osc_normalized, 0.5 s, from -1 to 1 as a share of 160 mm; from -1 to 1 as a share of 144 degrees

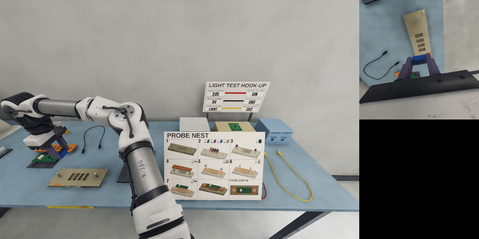R 608 503 194, 1 -1 -100, -100 0 -1, 35. Base. Camera 258 2 608, 82 2 -57, 2 -100 0

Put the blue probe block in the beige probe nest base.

[-0.044, 0.070, -0.594, 0.002, 0.000, 0.004, 0.54, 0.000, 0.000, 0.000]
